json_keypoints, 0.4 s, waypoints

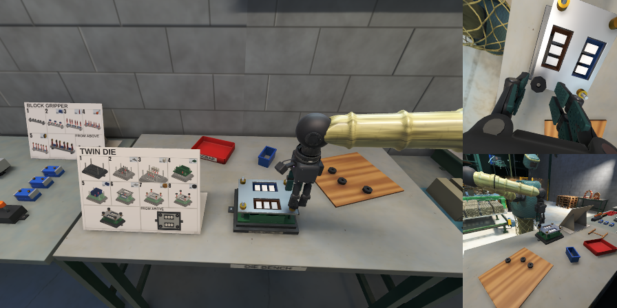R 554 -210 172, 0 0 -100, 100 -6 0, 51. Base. Camera 136 -2 660, 79 -1 -62, -1 -100 0
{"arm": {"points": [553.8, -210.2, 291.9, 518.3, -208.2, 172.0, 588.9, -212.4, 171.9]}, "base": [0.0, 0.0, 0.000]}

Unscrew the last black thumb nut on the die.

{"arm": {"points": [552.7, -210.6, 284.3, 517.1, -208.9, 164.4, 587.6, -213.1, 164.2]}}
